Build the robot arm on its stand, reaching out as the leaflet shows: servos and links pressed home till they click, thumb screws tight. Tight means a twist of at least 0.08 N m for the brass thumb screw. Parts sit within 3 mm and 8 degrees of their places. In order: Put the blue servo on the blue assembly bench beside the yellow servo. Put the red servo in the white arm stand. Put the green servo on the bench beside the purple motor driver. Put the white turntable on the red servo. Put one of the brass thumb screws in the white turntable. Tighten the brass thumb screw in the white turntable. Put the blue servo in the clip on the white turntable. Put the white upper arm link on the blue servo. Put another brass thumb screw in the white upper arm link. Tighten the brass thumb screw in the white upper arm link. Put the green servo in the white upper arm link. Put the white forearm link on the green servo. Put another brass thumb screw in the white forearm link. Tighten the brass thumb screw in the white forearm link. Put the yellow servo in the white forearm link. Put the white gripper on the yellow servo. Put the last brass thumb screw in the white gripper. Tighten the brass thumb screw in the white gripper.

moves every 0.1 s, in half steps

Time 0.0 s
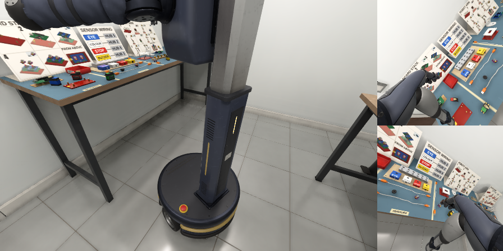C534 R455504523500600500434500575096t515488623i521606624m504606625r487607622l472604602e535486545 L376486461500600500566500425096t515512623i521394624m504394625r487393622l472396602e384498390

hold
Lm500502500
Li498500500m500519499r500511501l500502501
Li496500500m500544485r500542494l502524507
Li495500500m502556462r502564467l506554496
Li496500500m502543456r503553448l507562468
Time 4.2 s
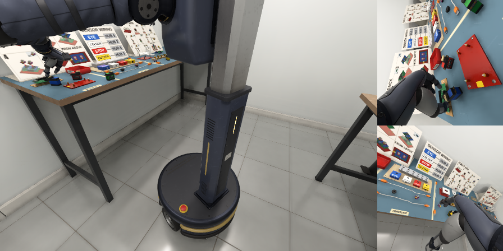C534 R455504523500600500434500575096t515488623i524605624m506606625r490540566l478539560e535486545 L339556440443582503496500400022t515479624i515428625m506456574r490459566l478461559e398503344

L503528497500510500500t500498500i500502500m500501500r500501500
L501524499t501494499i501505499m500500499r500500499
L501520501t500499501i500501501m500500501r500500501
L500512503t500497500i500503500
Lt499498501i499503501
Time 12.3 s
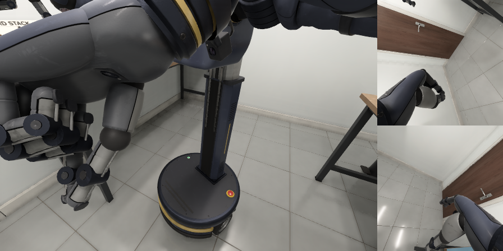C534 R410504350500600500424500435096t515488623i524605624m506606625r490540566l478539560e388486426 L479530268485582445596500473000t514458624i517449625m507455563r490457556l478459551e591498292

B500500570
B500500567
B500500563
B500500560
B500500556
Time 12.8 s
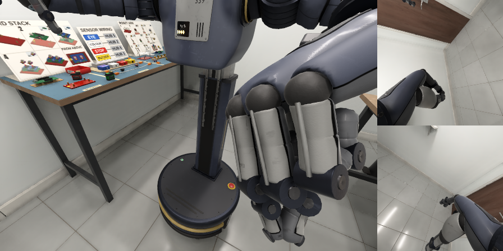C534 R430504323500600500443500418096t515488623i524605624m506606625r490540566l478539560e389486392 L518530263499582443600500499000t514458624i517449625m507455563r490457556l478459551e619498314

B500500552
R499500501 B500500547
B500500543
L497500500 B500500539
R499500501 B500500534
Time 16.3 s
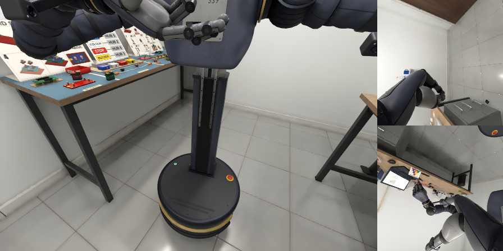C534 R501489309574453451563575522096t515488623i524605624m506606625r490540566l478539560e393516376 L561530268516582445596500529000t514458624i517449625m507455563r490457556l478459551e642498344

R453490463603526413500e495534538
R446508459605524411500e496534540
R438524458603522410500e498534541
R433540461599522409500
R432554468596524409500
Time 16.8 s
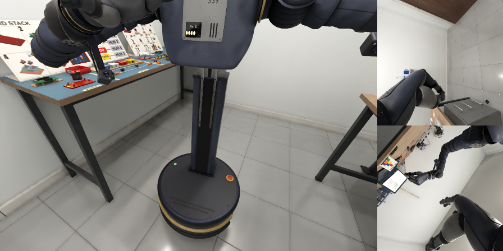C534 R484494296525489404591468528096t515488623i524605624m506606625r490540566l478539560e392524387 L561530268516582445596500529000t514458624i517449625m507455563r490457556l478459551e642499344

R432568474592524410500e498522541
R435578482586526411500e499518540
R439586490582528412500e501516538
R442590499577530418500e499514537
R445594507570534423500e499512534
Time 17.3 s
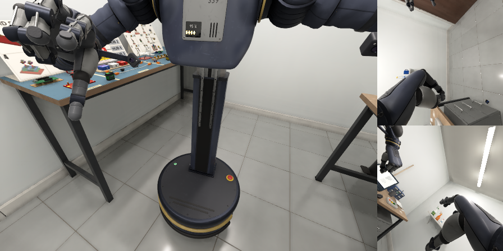C534 R467516292519547414540416463096t515488623i524605624m506606625r490540566l478539560e391529398 L561530268516582445596500529000t514458624i517449625m507455563r490457556l478459551e642498344

R450594517564536429500e500510533
R457590523559536435500e500508530
R462586530554538441500e500506527
R466580534548538449500e500504524
R471572535545536457500e498502520
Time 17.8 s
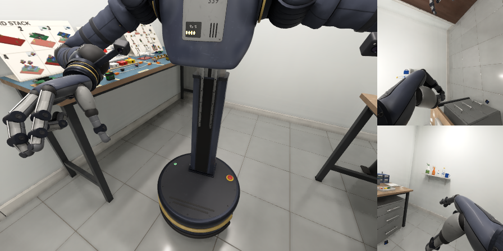C534 R455544300536574442465453419096t515488623i524605624m506606625r490540566l478539560e391531407 L561529268516582445596500529000t514458624i517449625m507455563r490457556l478459551e642498344

R475564537539532463500e500502518
R478556537532530470500e500502518
R483548533527526476500e501500514
R487538529523522480500e499500510
R490528523518518486500e499500507
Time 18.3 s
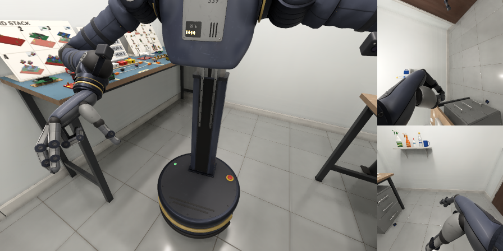C534 R450559309543577454437490423096t515488623i524605624m506606625r490540566l478539560e391532412 L561529268516582445596500529000t514458624i517449625m507455563r490457556l478459551e642498344

R492520517512512489500
R496512510507506495500
R497504503503502500500
hold
hold
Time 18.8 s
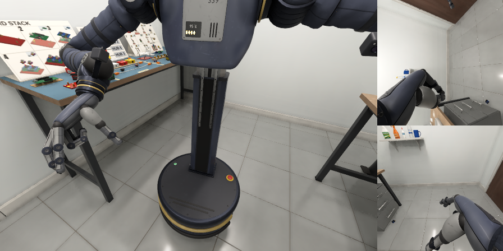C534 R448562313544578456430500428096t515488623i524605624m506606625r490540566l478539560e391532412 L561530268516582445596500529000t514458624i517449625m507455563r490457556l478459551e642498344

R500500500500500500500 L497500500 B501500501
B505500501
R500500500 L500500500 B510500501
B516500500
B521500500
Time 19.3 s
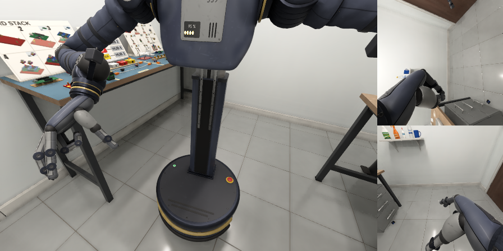C534 R447562308545578456430500428096t515488623i524605624m506606625r490540566l478539560e390532408 L560529264516582445596500529000t514458624i517449625m507455563r490457556l478459551e641499340

B527500500
B532500501
B537500501
B542500501
B547500501
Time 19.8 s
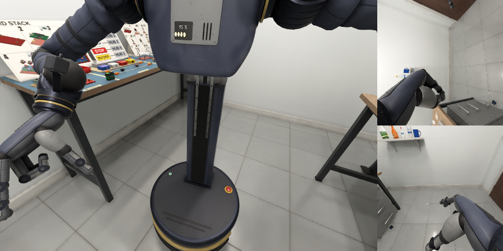C534 R441562288545578456430500428096t515488623i524605624m506606625r490540566l478539560e384532390 L554529244516582445596500529000t514458624i517449625m507455563r490457556l478459551e636499322

B551500502
B554500502
B558500502
B561500501
B564500501
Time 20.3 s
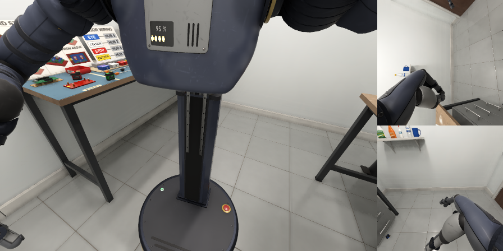C534 R433562261545578457431500428096t515488623i524605624m506606625r490540566l478539560e375532360 L547529217517582445596500530000t514458624i517449625m507455563r490457556l478459551e627499293

B567500502
B569500502
B570500502
B571500502
B572500502
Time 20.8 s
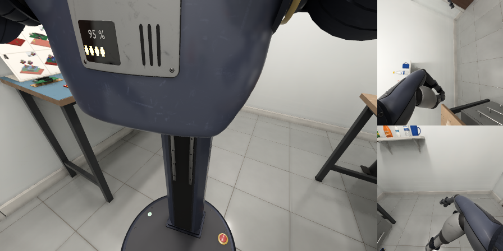C534 R421562219545578457431500427096t515488623i524605624m506606625r490540566l478539560e364532322 L535529177517582445595500530000t514458624i517449625m507455563r490457556l478459551e616499257

B572500502
B572500502
B572500502
B571500502
B569500502
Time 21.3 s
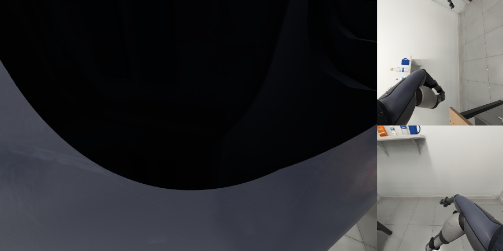C534 R412562184545578457432500427096t515488623i524605624m506606625r490540566l478539560e352532282 L526530142517582445595500531000t514458624i517449625m507455563r490457556l478459551e605499219

B566500502
B564500502
B562500501
B559500501
B555500501
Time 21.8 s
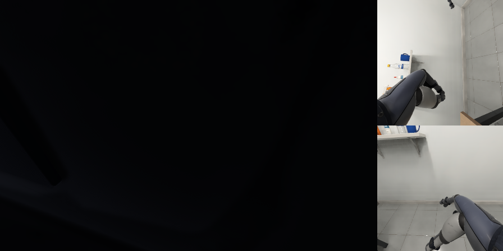C534 R403562149546578458432500427096t515488623i524605624m506606625r490540566l478539560e343532248 L517530108518582446595500531000t514458624i517449625m507455563r490457556l478459551e596499186

B551500501
R500498503 B547500501
B542500501
B538500501
B533500501
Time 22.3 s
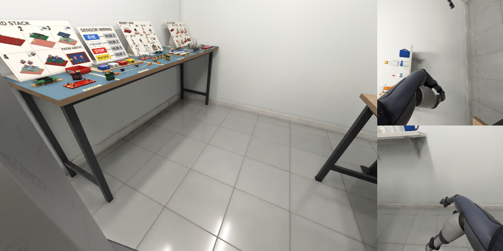C534 R395562123546578458432500426096t515488623i524605624m506606625r490540566l478539560e336532223 L510530082518582446595500532000t514458624i517449625m507455563r490457556l478459551e589499162

B527500501
B522500501
B517500501
B511500500
B505500499
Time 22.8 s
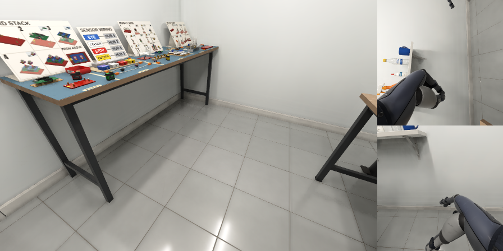C534 R393563114546578458433500426096t515488623i524605624m506606625r490540566l478539560e333532212 L508530073518582446595500532000t514458624i517449625m507455563r490457556l478459551e586499152

B502500501
B500500507
B500500515
B500500523
R501500499 B500500530
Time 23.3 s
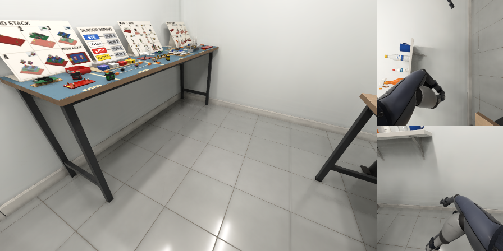C534 R399562110548578460437500423096t515488623i524605624m506606625r490540566l478539560e333532206 L515530076521582447593500537000t514458624i517449625m507455563r490457556l478459551e589499156

L503500500 B500500537
B500500544
L501500501 B500500550
R503500500 B500500556
B500500561
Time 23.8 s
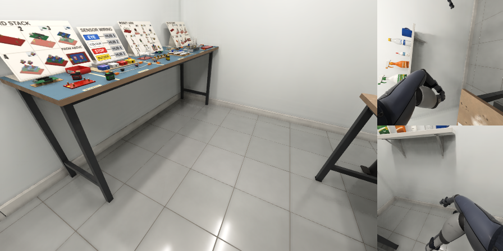C534 R417562101554578469450500413096t515488623i524605624m506606625r490540566l478539560e337532183 L538530087530582451586500552000t514458624i517449625m507455563r490457556l478459551e597498180

L501500501 B500500566
B500500570
B500500573
B500500576
B500500579
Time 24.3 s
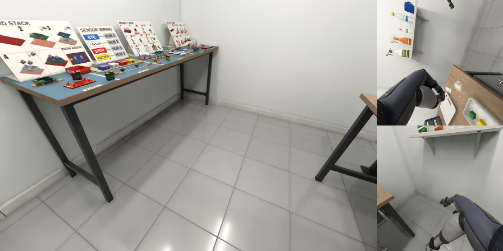C534 R454562093561578487479500402096t515488623i524605624m506606625r490540566l478539560e351532150 L574530116543582462566500575000t514458624i517449625m507455563r490457556l478459551e602498219

B500500581
B500500581
B500500581
B500500581
B500500581
